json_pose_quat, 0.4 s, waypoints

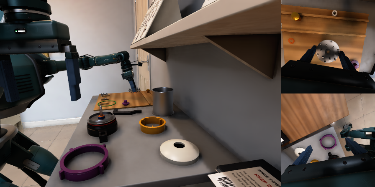R 331 -394 219, 0 0 -100, -98 21 0, 110. L 573 275 69, 27 -5 -96, -16 -99 0, 75. Base. Camera 466 -706 286, 14 96 -25, 99 -16 -4
{"right": {"position": [0.331, -0.394, 0.219], "rotation": [0.000, 0.630, -0.777, -0.001], "gripper": 0.110}, "left": {"position": [0.573, 0.275, 0.069], "rotation": [0.013, 0.987, -0.080, 0.139], "gripper": 0.075}, "base": [0.000, 0.000, 0.000]}

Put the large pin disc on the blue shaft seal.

{"left": {"position": [0.508, 0.127, 0.090], "rotation": [0.032, 0.970, -0.202, 0.134], "gripper": 0.065}}
